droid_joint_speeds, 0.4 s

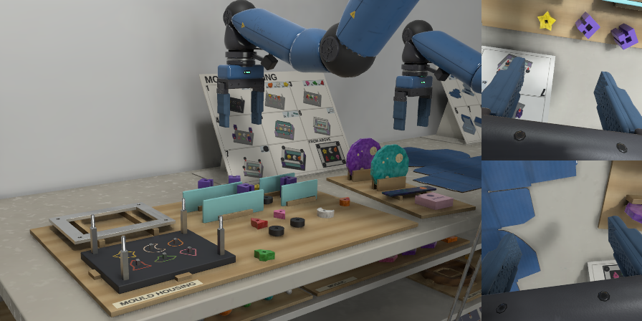R joints 8 11 103 0 -114 -8, 486 -272 141, 0 0 -100, 0 100 0, 94. L joints -3 33 75 0 -108 -4, 623 188 173, 0 0 -100, 11 99 0, 76. Torso joints 793. Base. Camera -318 960 345, 76 -62 -21, -63 -77 1

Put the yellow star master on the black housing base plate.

[0.00, 0.00, -0.01, 0.00, 0.00, 0.00, 0.00, -0.12, -0.23, -0.28, 0.01, 0.50, -0.54, 0.51, 0.000, 0.000, 0.000, 0.000]
